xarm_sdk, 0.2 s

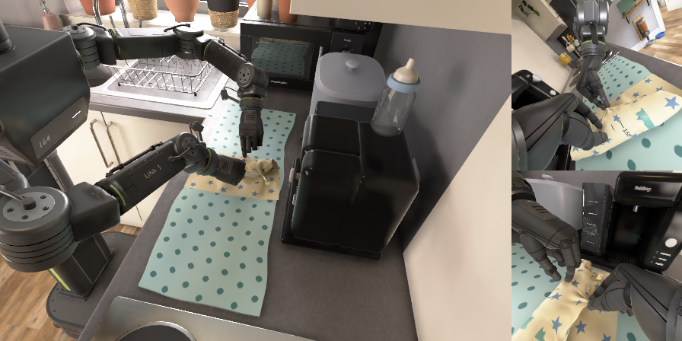R 553 57 48, -2 55 -84, 100 2 -1, 0, tips 11 34 106, 14 44 106, 5 37 53, -8 36 47, -18 35 43. L 561 123 65, 1 -14 -99, -21 97 -14, 1, tips 13 -30 105, 13 -49 105, 5 -37 62, -8 -34 56, -18 -33 50. Camera 709 -511 615, -13 71 -69, 98 21 3
right.set_servo_cartesian([552.7, 57.1, 48.1, -179.2, -33.1, 90.6])
right.set_gripper_position(0)
right.move_thumb(11.3, 34.2, 105.8)
right.move_index(13.8, 44.1, 105.8)
right.move_middle(5.4, 37.5, 53.2)
right.move_ring(-8.3, 35.7, 47.2)
right.move_little(-18.1, 34.9, 42.9)
left.set_servo_cartesian([561.4, 123.2, 65.0, -171.9, -1.2, -167.8])
left.set_gripper_position(10)
left.move_thumb(12.7, -29.6, 104.9)
left.move_index(13.3, -49.5, 105.0)
left.move_middle(5.3, -36.8, 62.4)
left.move_ring(-8.4, -33.7, 55.5)
left.move_little(-18.1, -32.9, 50.0)

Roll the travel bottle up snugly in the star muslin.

right.set_servo_cartesian([551.9, 51.2, 43.4, -179.1, -33.1, 90.5])
right.move_thumb(14.2, 58.0, 96.7)
right.move_index(18.7, 21.6, 94.7)
right.move_middle(5.5, 37.5, 53.1)
right.move_ring(-8.6, 35.5, 47.3)
right.move_little(-17.6, 34.1, 43.5)
left.set_servo_cartesian([561.3, 123.3, 63.2, -172.1, -1.3, -167.9])
left.set_gripper_position(14)
left.move_thumb(12.8, -29.4, 105.0)
left.move_index(13.3, -50.5, 106.0)
left.move_middle(5.3, -36.8, 63.1)
left.move_ring(-8.2, -33.8, 56.2)
left.move_little(-17.7, -33.5, 50.2)
